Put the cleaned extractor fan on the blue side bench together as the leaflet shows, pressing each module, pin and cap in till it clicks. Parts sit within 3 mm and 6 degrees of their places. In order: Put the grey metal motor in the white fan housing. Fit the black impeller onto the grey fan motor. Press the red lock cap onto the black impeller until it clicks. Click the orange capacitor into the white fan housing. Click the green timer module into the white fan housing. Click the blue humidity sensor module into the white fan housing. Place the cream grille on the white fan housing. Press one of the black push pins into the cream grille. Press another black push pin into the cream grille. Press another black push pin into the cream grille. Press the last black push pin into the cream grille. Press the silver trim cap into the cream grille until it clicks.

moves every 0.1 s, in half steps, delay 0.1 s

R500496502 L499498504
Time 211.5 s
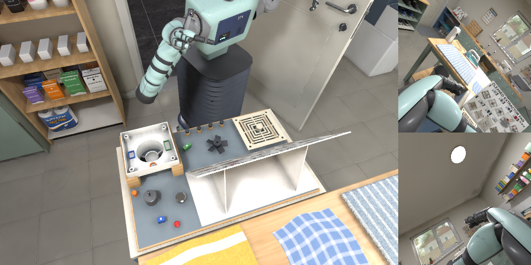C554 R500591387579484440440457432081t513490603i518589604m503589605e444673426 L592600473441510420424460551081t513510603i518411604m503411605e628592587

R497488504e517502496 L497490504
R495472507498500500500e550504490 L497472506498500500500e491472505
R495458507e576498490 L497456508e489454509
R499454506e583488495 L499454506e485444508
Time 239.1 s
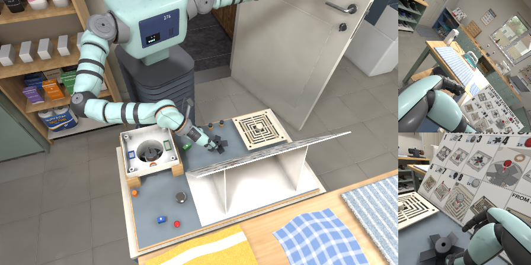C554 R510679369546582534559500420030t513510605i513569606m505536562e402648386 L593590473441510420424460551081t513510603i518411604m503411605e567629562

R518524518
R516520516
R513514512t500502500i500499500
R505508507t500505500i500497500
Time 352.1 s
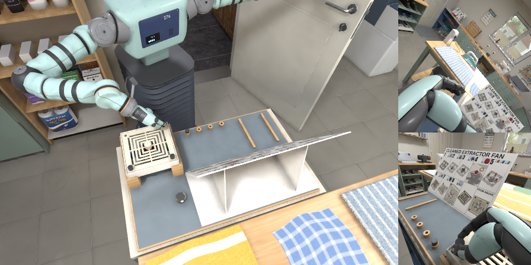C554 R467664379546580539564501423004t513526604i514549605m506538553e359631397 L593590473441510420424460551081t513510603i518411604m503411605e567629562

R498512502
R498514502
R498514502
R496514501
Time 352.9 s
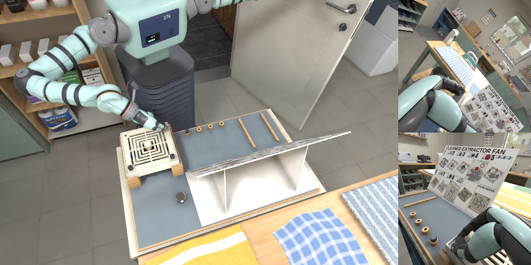C554 R467667379547579539564500423004t515527604i514549605m506538553e359633397 L593590473441510420424460551081t513510603i518411604m503411605e567629562

R498498502
R498494502
R498494504
hold
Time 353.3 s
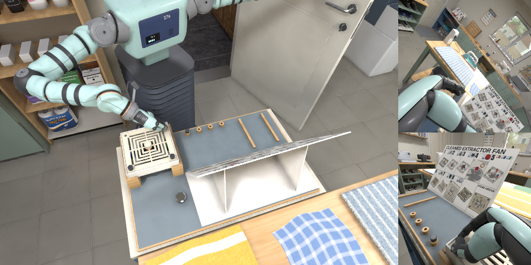C554 R467667379546580539564501423004t514527604i514549605m506538553e359633397 L593590473441510420424460551081t513510603i518411604m503411605e567629562

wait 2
R498496502
Rt501508498i501491497
R498494500t500503499i500497499
Rt500499500i500501500
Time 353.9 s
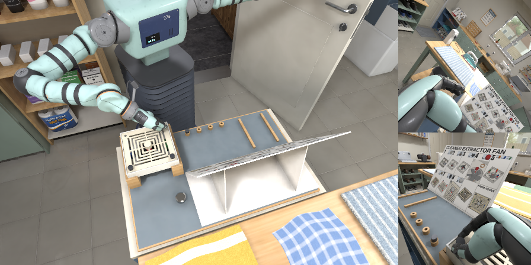C554 R467667379546580539564501423004t514527604i514549605m506538553e359633397 L593590473441510420424460551081t513510603i518411604m503411605e567629562

R498494502t500499500
Rt500499500i500502500
Rt500498500i500502500
Rt500496500i500504500
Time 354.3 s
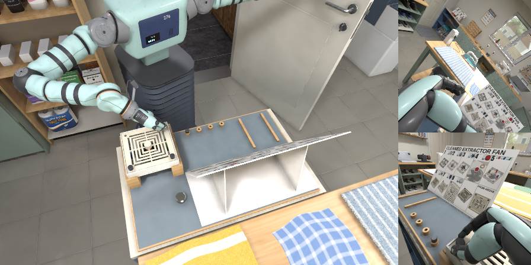C554 R467666379546580539564501423007t513525604i514552605m506538553e359632397 L593590473441510420424460551081t513510603i518411604m503411605e567629562

Rt500497500i500504500m500500501
Ri500504500m500499504
R498494502i499503500m500500505
R498480502m500500505
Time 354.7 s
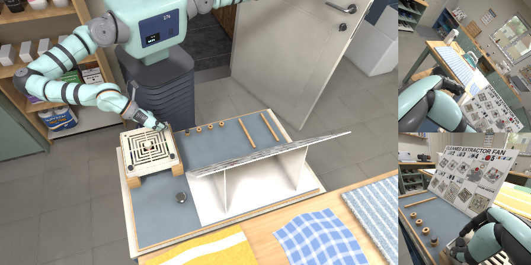C554 R467666379546580539564501423012t513522604i514557605m506537556e359632397 L593590473441510420424460551081t513510603i518411604m503411605e567629562

R501468504498504502500t499499500m500500505
R518472514497514508500m500500502
R533482522494524513500m500500502
R536500521492528515500m500500502
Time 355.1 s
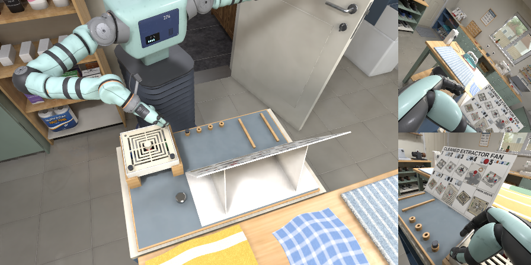C554 R469661380545582535558502419013t513521604i513558605m506537560e361630396 L593590473441510420424460551081t513510603i518411604m503411605e567629562

R532514518492530515500t500496500i500504500
R526522516492532515500t500495500i500505500
R521528513490532517500
R519534512490530517500
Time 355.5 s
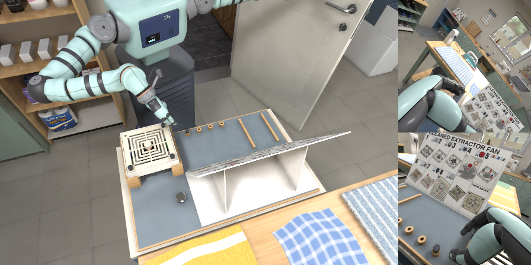C554 R476666383541589519537502407019t512518604i513561605m506537562e373634389 L593590473441510420424460551081t513510603i518411604m503411605e567629562

R521536511492528515500
R519534509494522511500
R515526506495514507500
R505514505
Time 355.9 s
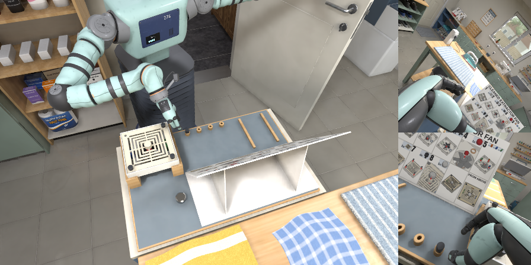C554 R481674385535593507520500402021t512516604i513563605m506537562e387639385 L594590473441510420424460551081t513510603i518411604m503411605e567629562

hold
hold
hold
R504508501
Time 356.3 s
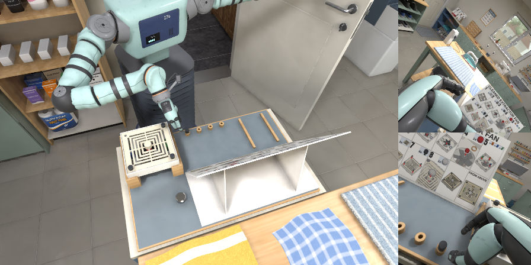C554 R481675385534594506518499402021t512516604i513563605m506537562e390641385 L593590473441510420424460551081t513510603i518411604m503411605e567629562

R512520504
R516528504502500502500
R516530504
R514526504
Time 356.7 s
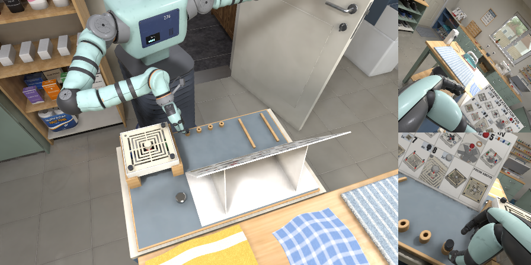C554 R485681386533594507518501402021t512516604i513563605m506537562e394645386 L593590473441510420424460551081t513510603i518411604m503411605e567629562

R509520505t500503500i499498500
R504510502t500505500i499496500
R500502502i500495500
Rt500504500i500495500
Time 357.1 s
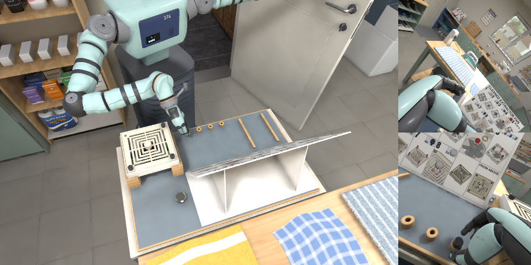C554 R487684386533594507518501402017t513519604i512560605m506537562e395647386 L593590473441510420424460551081t513510603i518411604m503411605e567629562

R498498500t500503500i500495500
Rt500503500i500495500
Rt500503500i500495500
Rt500503500i501495500
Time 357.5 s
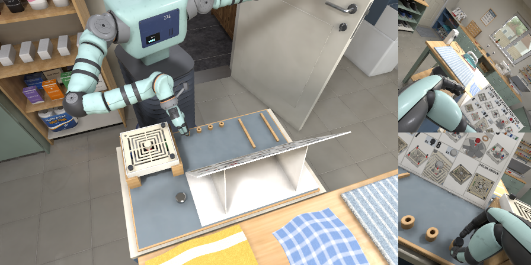C554 R487684386533594507518501402010t513523604i513555605m506537562e396647386 L593590473441510420424460551081t513510603i518411604m503411605e567629562

Rt500503500i501495500
Rt500503500i501495500
Rt500499500i500499500
Rt500504499i500494498
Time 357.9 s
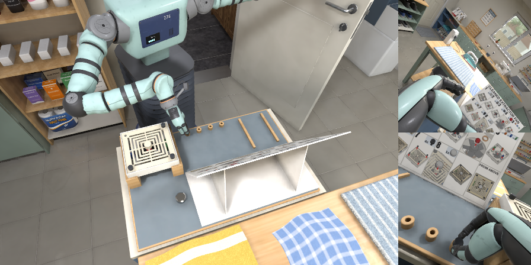C554 R487684386533594507518501402006t513525604i513551606m506537562e396647386 L593590473441510420424460551081t513510603i518411604m503411605e567629562

Rt501509497i501490496m500500497
R498494502t501512496i502488495
R498480502i502489496
R496460501500498498500t501512497m500500497
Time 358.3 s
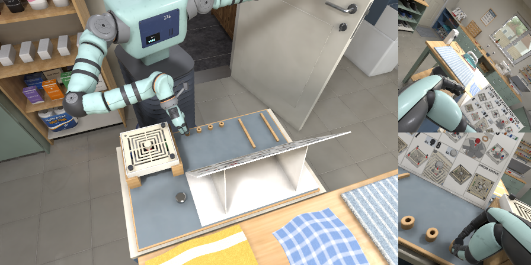C554 R487684386533594507518501402005t513526604i513549605m506537559e396647386 L593590473441510420424460551081t513510603i518411604m503411605e567629562

R490440501500486500500i502489496
R482426496500476500500m500500497
R473422490500470500500
R466428483500466500500m500500498
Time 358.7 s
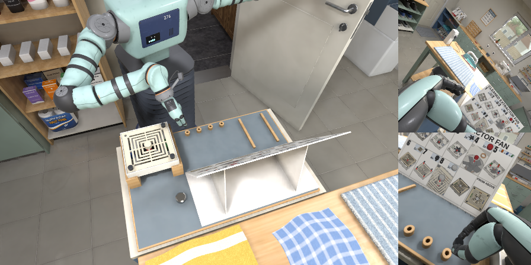C554 R484668385532594511533500406005t513526604i513549605m506537556e389637385 L593590473441510420424460551081t513510603i518411604m503411605e567629562

R460436481500464500500
R456444478500462498500m500500498
R454452478500462498500
R450458477500464500500
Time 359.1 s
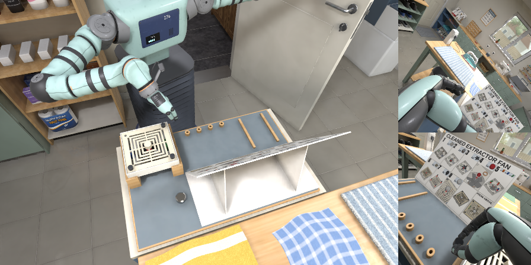C554 R476657382528594519555500417005t513526604i513549605m506537555e378630387 L593590473441510420424460551081t513510603i518411604m503411605e567629562

R447464477500464500500m500500498
R445472477500464500500
R443478476500462500500
R440482478500462500500
